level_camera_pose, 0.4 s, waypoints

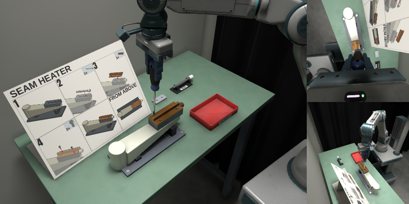R -2 452 650, 0 100 0, -56 0 83, 31. Camera 730, -1 66 76, 100 1 0
R500613413500600500444500583031

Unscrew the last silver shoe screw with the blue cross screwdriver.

R499613413500600500538500593022
